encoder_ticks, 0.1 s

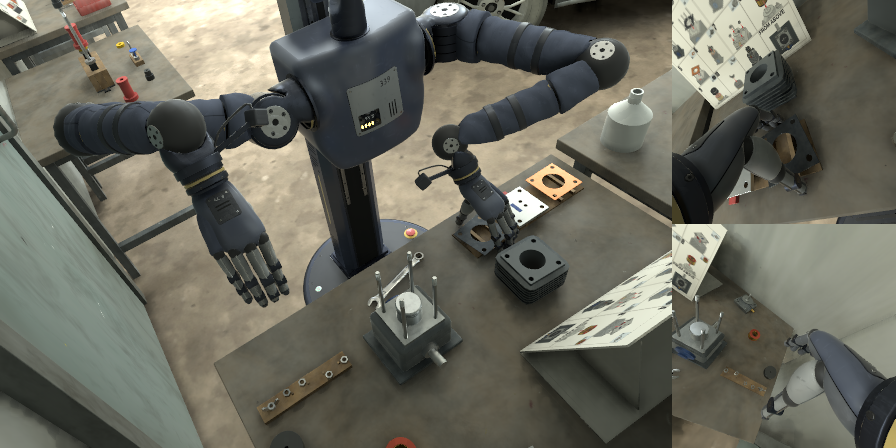R joints 25 112 4 117 106 -73 27, 411 -396 335, 0 0 -100, 100 0 0, 96, tips 15 -12 123, 21 106 124, 4 106 125, -13 107 122, -28 104 102. L joints 91 24 -116 137 42 -94 128, 376 71 15, 0 -1 -100, -99 -15 0, 96, tips 16 12 123, 21 -106 124, 4 -106 125, -13 -107 122, -28 -104 102. Torso joints 572. Base. Camera 894 -457 894, -63 25 -74, 52 84 -16
2327,3324,2096,3374,3254,1220,2360,96,15,-12,123,21,106,124,4,106,125,-13,107,122,-28,104,102,3088,2326,730,3607,2521,980,3502,96,16,12,123,21,-106,124,4,-106,125,-13,-107,122,-28,-104,102,572,0,0,2048

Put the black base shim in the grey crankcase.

2327,3324,2096,3373,3254,1221,2360,96,15,-12,123,21,106,124,4,106,125,-13,107,122,-28,104,102,3088,2326,730,3606,2521,981,3502,94,15,8,124,21,-101,125,4,-101,125,-13,-102,122,-28,-101,104,572,0,0,2048
